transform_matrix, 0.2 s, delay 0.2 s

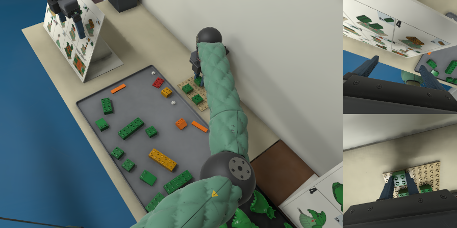R 963 76 811, 0 0 -100, -14 -99 0, 30. L 671 466 996, 0 0 -100, 0 -100 0, 110. Camera 383 -284 1594, 41 35 -84, 71 -70 5
right matrix: 0.990 -0.140 0.001 0.963 -0.140 -0.990 -0.001 0.076 0.001 0.001 -1.000 0.811; gripper: 0.030
left matrix: 1.000 0.000 -0.002 0.671 0.000 -1.000 -0.002 0.466 -0.002 0.002 -1.000 0.996; gripper: 0.110

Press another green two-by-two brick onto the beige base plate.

right matrix: 0.990 -0.139 0.002 0.962 -0.139 -0.990 -0.001 0.076 0.002 0.001 -1.000 0.803; gripper: 0.021
left matrix: 1.000 0.000 -0.003 0.670 0.000 -1.000 -0.002 0.465 -0.003 0.002 -1.000 0.997
